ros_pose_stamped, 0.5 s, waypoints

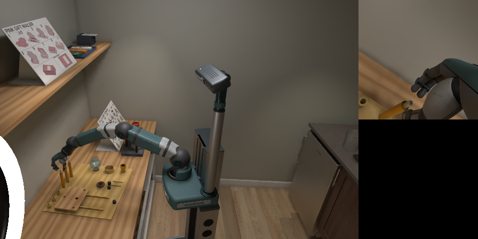R 758 -304 164, 0 0 -100, 91 -42 0, 33, tips 15 23 124, 23 70 125, 7 71 126. Base. Camera 357 1150 1252, -21 -86 -47, -98 22 4
pose: {position: {x: 0.7577, y: -0.3041, z: 0.1645}, orientation: {x: -0.842, y: -0.539, z: 0.000, w: 0.002}}
gripper: {position: 0.0326}
thumb: {thumb_x: 0.0152, thumb_y: 0.0230, thumb_z: 0.1244}
index: {index_x: 0.0235, index_y: 0.0704, index_z: 0.1250}
middle: {middle_x: 0.0067, middle_y: 0.0707, middle_z: 0.1256}
base: {forward: 0.0000, left: 0.0000, turn_left: 0.000}

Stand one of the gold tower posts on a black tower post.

pose: {position: {x: 0.7584, y: -0.3051, z: 0.1107}, orientation: {x: -0.842, y: -0.539, z: 0.000, w: -0.002}}
gripper: {position: 0.0328}
thumb: {thumb_x: 0.0153, thumb_y: 0.0226, thumb_z: 0.1244}
index: {index_x: 0.0234, index_y: 0.0706, index_z: 0.1251}
middle: {middle_x: 0.0066, middle_y: 0.0708, middle_z: 0.1253}
